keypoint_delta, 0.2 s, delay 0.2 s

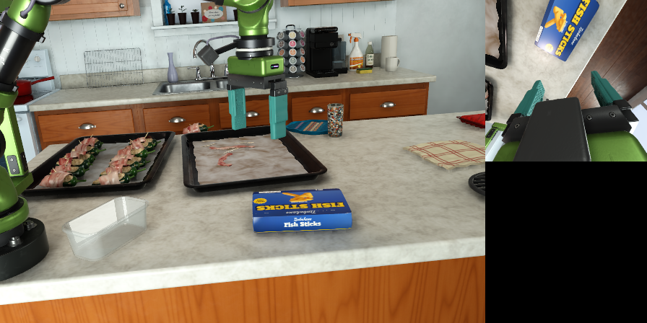R 16 185 741, -1 100 0, 64 0 -76, 94. Camera 1335, -2 32 95, 100 6 0

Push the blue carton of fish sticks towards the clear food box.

R537540530478501472524499525
